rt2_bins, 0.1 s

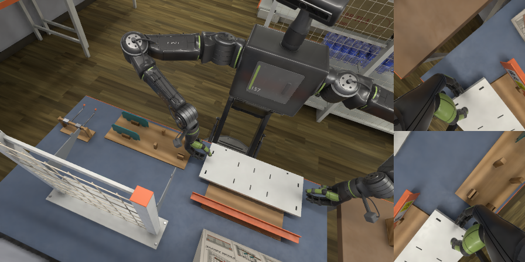R 334 -139 879, 0 84 -55, 1 -55 -84, 32, tips 15 23 124, 24 70 125, 7 70 125, -10 40 66, -21 39 60. L 329 296 882, 0 -84 -54, 0 -54 84, 32, tips 15 -23 124, 24 -70 125, 6 -70 125, -10 -40 66, -22 -39 59. Base. Camera 740 -114 1632, -55 -11 -83, -35 93 11

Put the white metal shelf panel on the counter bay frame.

0 128 128 126 128 128 128 170 128 128 128 128 128 128 128 128 128 128 128 128 128 128 128 128 128 126 128 128 128 171 128 128 128 128 128 128 128 128 128 128 128 128 128 128 128 128 128 128
